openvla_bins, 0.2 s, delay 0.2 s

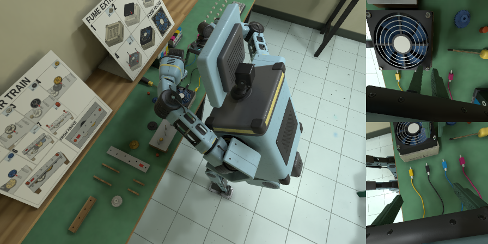R 75 -331 1307, -23 81 54, -90 -39 20, 110. L -34 -224 1262, 0 48 88, -79 -54 29, 19. Base. Camera 1892, 0 -48 -88

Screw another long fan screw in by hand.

128 128 128 128 128 128 255 128 130 131 128 128 128 44 128 128 128
